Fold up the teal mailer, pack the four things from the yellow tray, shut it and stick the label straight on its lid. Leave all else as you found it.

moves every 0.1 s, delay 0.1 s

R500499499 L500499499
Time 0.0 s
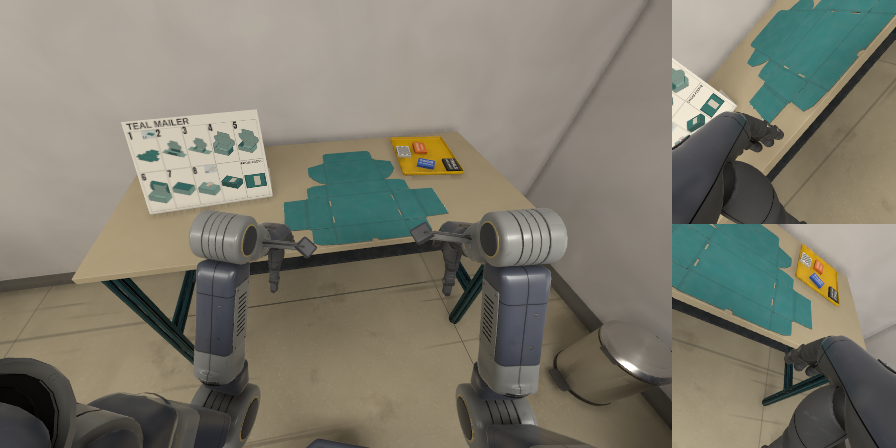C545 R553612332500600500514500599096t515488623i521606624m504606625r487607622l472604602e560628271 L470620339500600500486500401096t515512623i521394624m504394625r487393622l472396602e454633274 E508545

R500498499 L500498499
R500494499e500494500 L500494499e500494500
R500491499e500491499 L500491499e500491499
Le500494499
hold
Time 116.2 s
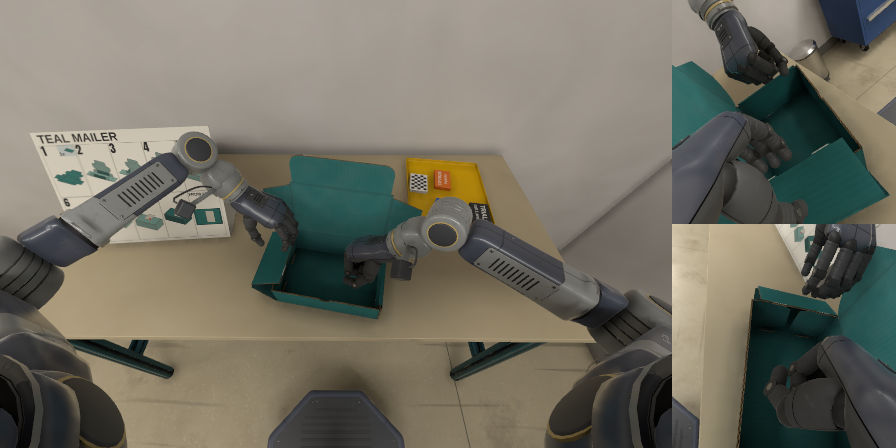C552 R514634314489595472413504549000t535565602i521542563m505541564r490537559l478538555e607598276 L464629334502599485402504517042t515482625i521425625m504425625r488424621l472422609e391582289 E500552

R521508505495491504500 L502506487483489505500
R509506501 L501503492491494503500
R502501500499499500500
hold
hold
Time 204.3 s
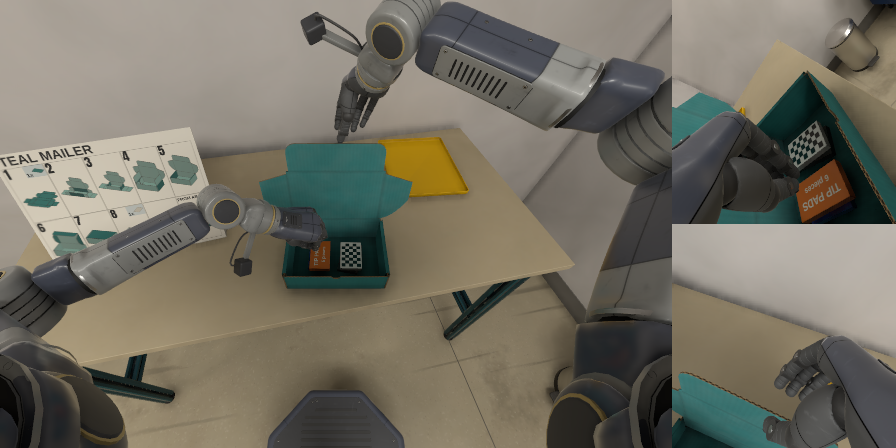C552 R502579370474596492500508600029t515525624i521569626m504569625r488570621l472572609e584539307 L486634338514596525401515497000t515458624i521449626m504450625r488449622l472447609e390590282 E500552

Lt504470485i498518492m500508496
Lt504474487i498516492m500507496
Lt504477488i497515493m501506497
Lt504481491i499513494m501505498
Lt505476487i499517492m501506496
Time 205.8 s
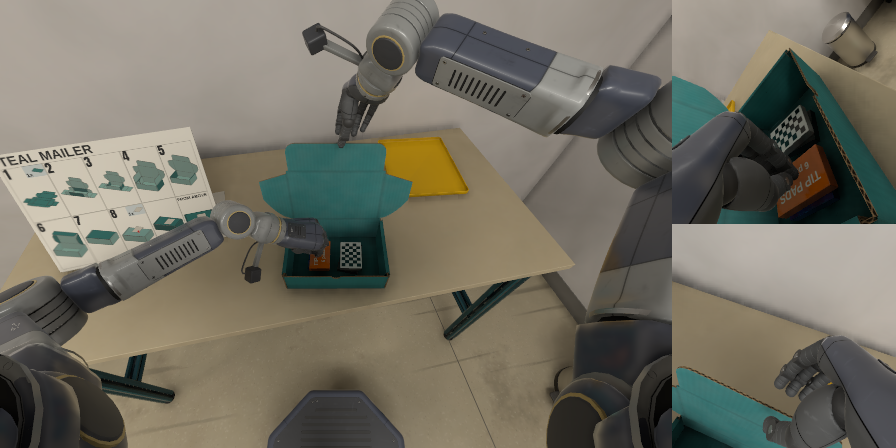C552 R502583369474596493500507600029t515525624i521569625m504569625r488570621l472572609e584540307 L486649341514596525401515497000t513451622i520448626m504450625r488449622l472447609e393596281 E500552

R502516496501500500500 L500510499i500518492
R501511496t500506500i500495500m500495500r500495500l500495500 L500508498
R501505498
Ri500494500m500495500r500495500l500495500 Lm501508496
R500500500t500504500i500494500m500495500r500495500l500494500
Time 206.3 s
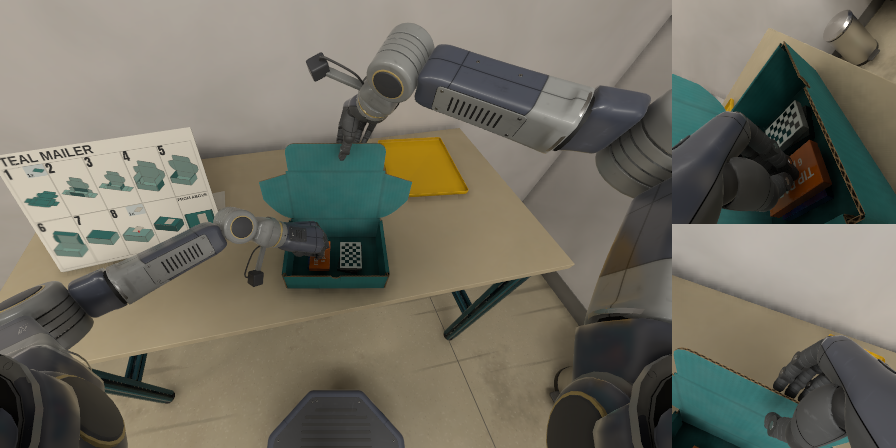C552 R503589369474596494500506600020t515530624i521565626m504565625r488566621l472567609e586544308 L486651342515595526401516496000t513451622i521449626m503450625r488449622l472447609e394599281 E500552

Rt500504500i500494500m500495500r500495500l500494500 L499508497499501501500t506479489
Rt500504500i500494500m500495500r500495500l501494500 Li499516493
Rt500505500i500494500m500495500r500495500l501494500 Lt506480489m501507496
Rt500505500i500494500m500495500r500495500l500494500 Lt506480490
Rt499505500i500494500m500495500r500495500l500494500 Lt506481490i501515493m502507496
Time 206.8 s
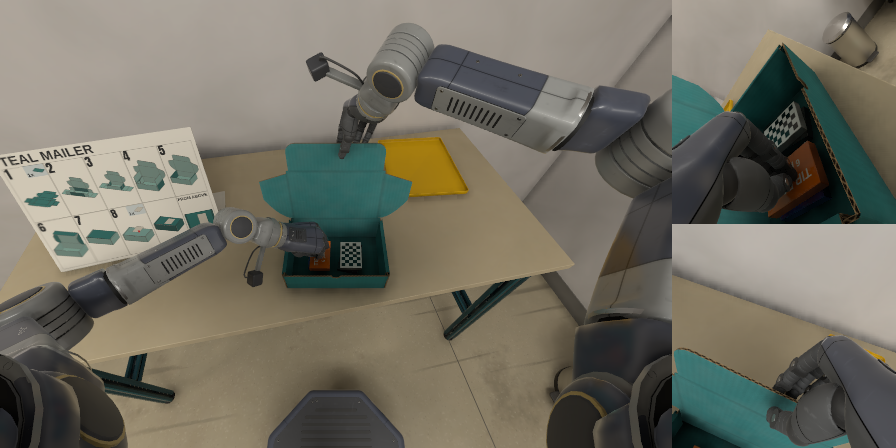C552 R503589369475597494500506600006t516536625i521556626m504557625r488558622l473558610e586544308 L486651341515596525401517497000t511452622i518449626m503450625r488449622l472447609e394599281 E500552

Rt499505500m500495500r500495500
R501500499503500500500t500502499i500496499m500499500r500494500l500496500 Lt507479489i502517493
R501501496514500500500t502516494i499490496m500497498r500493500l500496500 Lt508472484i501520490m501510494
R502501491524501500500t504529486i498484492m500494496r501496498e514494490
R502502483528500500500t505536480i498481490m501492495r501495497l501497499
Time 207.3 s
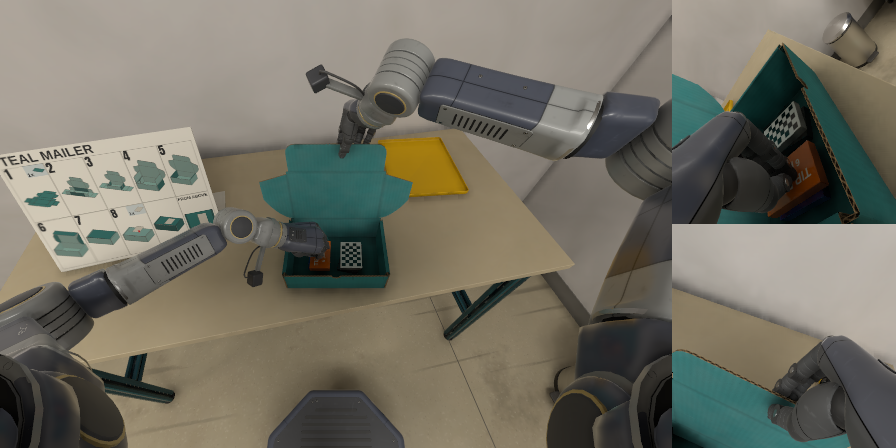C552 R503589367475596513500487599000t516539624i520552626m504552625r487551622l472552610e590542305 L487651342516595526402517497000t512450621i521450625m503450625r488449622l472447609e394599281 E500552

R502504478530500500500t504535481r501494497l502496498 Lt507477487i499518492m502509496
R502507476529501500500i501479490r501496498l502495498
R501510477527501501500t503533483m500492496r501495498l501495498e501525505 Lt506479488i498515493
R501514481525501501500e495529508 Lt506484492i500512494m502507496
R501519485522501501500e491533509 Lt505485492
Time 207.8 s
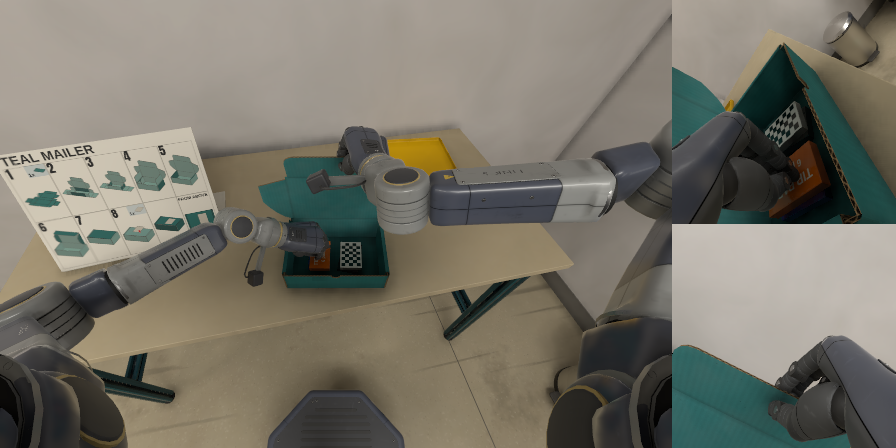C552 R503591358474578557499441581000t517541624i521553626m505552624r488552622l472553610e594549305 L487651342515595526401517497000t513450621i522451625m503449626r488449622l472447609e394599282 E500552

R501524488520501501500 Lt505481490i497513494m501508496
R501529492518502500500 Lt506474484i496516492m501511494
R501530496517502501500t503533482i498479490l500497499 Lt506474485
R501527498514501501500t502524489i499487494m500494497r500496498l500499500e487526506 Lm501511494
R501517499507500501500t501507498i500498500m500499500r500499500l500501500 Lt507475485
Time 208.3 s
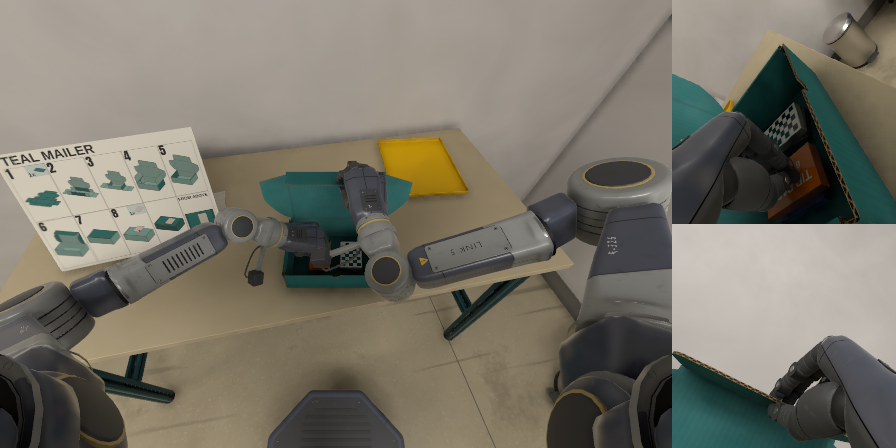C552 R503600354474551582499415553000t516539624i521551625m505553624r487553622l473551609e589566309 L487651342515596525401517497000t513450621i521453624m504448626r488449622l472447609e395599282 E500552

Rt501501499i500502500m500501500r501500500l500502500 Lt506478488i498514493m501510495
R501506501t501500499i500503500m500502500r501501500l501502500 Lt506482491i498512494m502508496
Rt501499499i500504500m500502500r500502499l501502500
R501503501499501500500t500497499i500508499m500505500r500506499l499508500 Lt506481490
R500502501t499487500i500518498m500513500r500513500l498517500 Lt505482490i496510495
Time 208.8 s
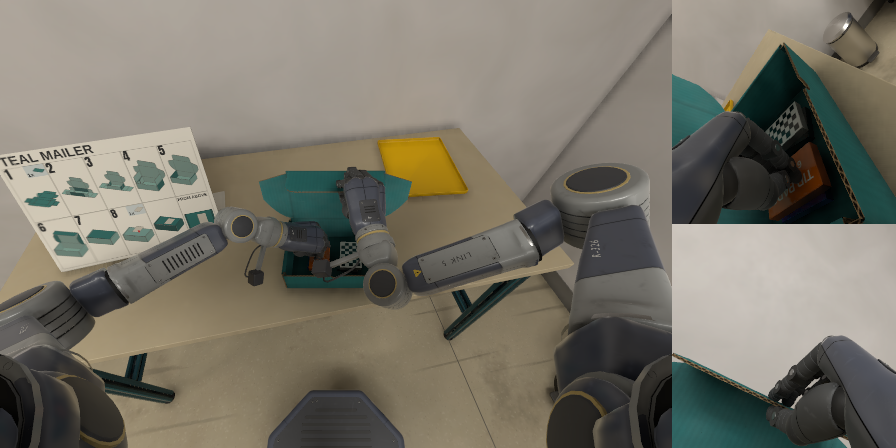C552 R503602353474548584500413550004t516536624i522554627m505557625r488557622l474554609e586569309 L487651342515596525401517497000t513449621i523454624m503449625r488449621l472447609e394599282 E500552

Ri500518497m500515500r500512499l499513500 Lt505482490i496510495m502509496
Rt499492501i499516496m499514500r500509498l501508500 Lt505480488i497511494m502509495
Rt500498500i499504500m499508500r500508498l500505500 Lt506480489i498512494
R502500499i500497501m499500500l500504500 Lt506479488m502510495
R507495493i500495502m500495500r500503500 Lt507476485i499514492m502511494
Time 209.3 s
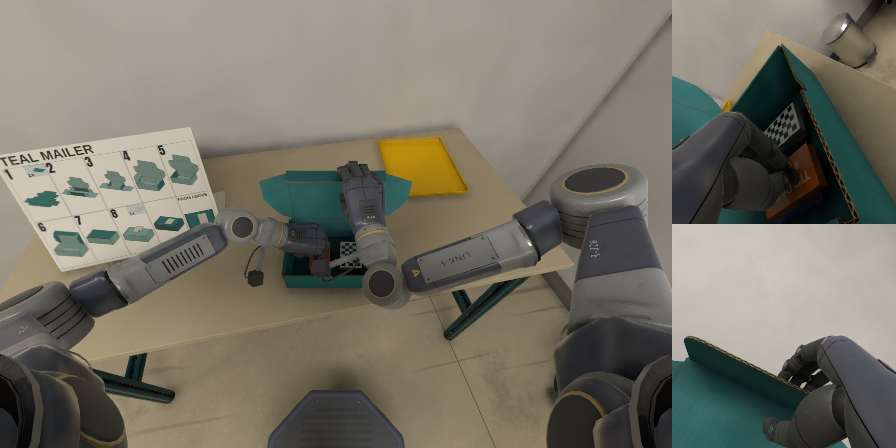C552 R503602353474548584500413550035t515524625i521574624m504575625r488574620l473571609e586569310 L487651341515596525401516497000t512449621i520454624m503448626r488449621l472447609e394599282 E500552

R514489487i500496501r500497501l500501500 Li499515492
R525485484i500496500r500495501l500500499e523483488 Lm501512494
R536484484499500499500m500498500r500495501l500499500e531475480 L498502499i498514493
R547487487498502495500i500497500e537467471 L498492497t506477486
R549491491494506489500e534459469 L499478494
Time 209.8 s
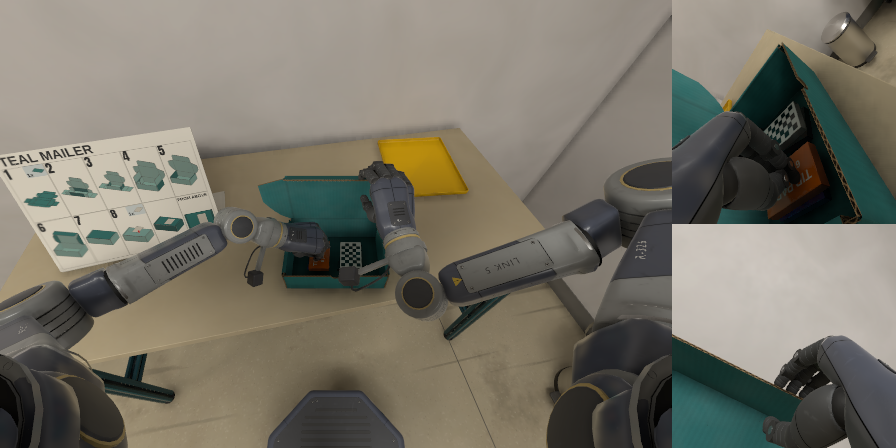C552 R516596346476550583499414551030t515524624i521569625m504570625r488571621l473572609e596562303 L486651341514596525401516497000t513447620i521454624m502448625r488449621l472447609e394598281 E500552

R537495493489511479500i500499500e512457484 L499463492t506481488i498513493m503510495
R522498494484515471500i500501500e486461504 L495457492501501500500t506481489i498512494
R512500495482516467500e471469516 L482458496503506499500t506479488i498514493m502511495
R507502496482516466500e464476522 L469462501505511499500m501511494
R507503497481515466500i500501500e461481521 L460465504507515499500t505489494i500506497m501506497r500498500l500498500
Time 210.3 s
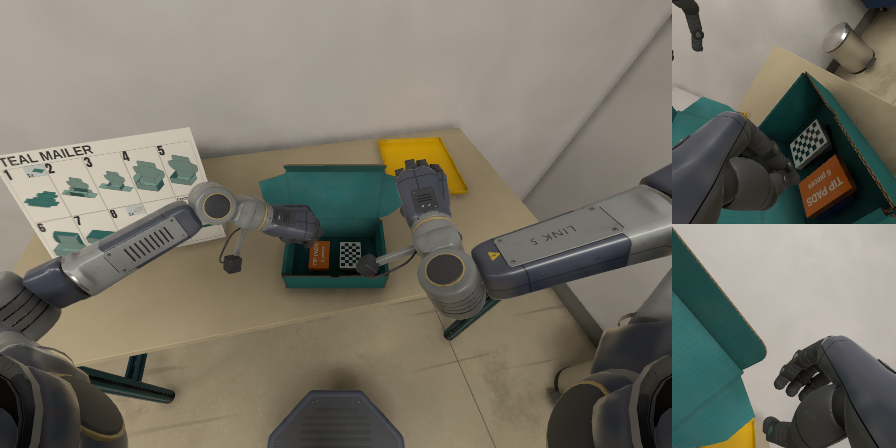C552 R534595342524570567477437574029t515524624i521569625m504569625r488570622l473572609e599541298 L481631339516595527401516503000t512448620i520454624m503448626r488449621l472447609e388590280 E500552

R508504497479513467500e465485517 L455467506508517498500t503506501i500493501m501500498r500495500l500495500
R509504498476509468500e471484510 L455468506508518498500t502519504i501487501m500492500r500492500l500491500
R510505498473505470500e481491506 L456470509509519499500t502516505i500489502m501496500r500495500l500495500
R512505500470501474500e495504504 L458473516511523499500t502521505i500486502m501491500r500492500l500493500
R513506502467497478500e504506501 L464477524513527498500t504517505i501487503m501495500r500495500
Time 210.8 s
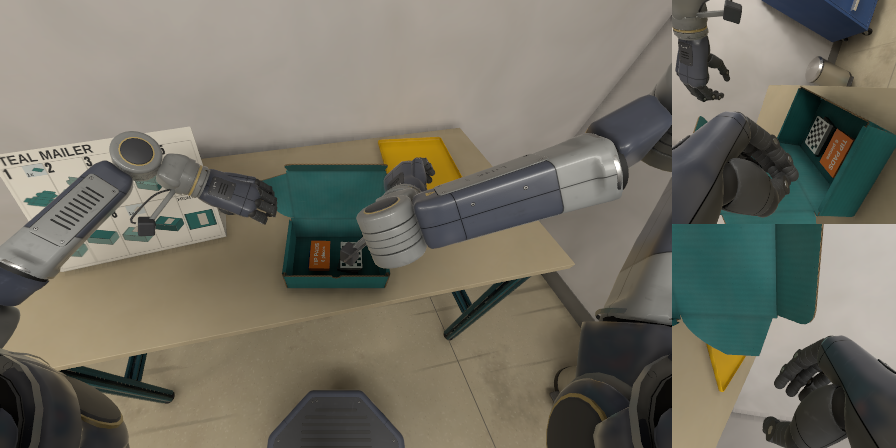C552 R542597340574560529468494595030t515524624i521569625m504569625r488570622l473572609e583532306 L457613343530589535409515539000t512456622i521447624m503442625r488442621l472439609e383585274 E500552

R512506503464492484500e513510498 L474484531513529498500t502512501i500489501m500491500r500491500l500492500
R511505504463488490500e519511495 L482490533513528498500t500505500i500495500m500496500r500496500l500496500
R511504505463485496500 L489494529512523498500t500507500i499493500m500494500r500494500l500494500
R510503505464482501500 L493496521509517499500
R509502505467478504500 L497498510504509500500
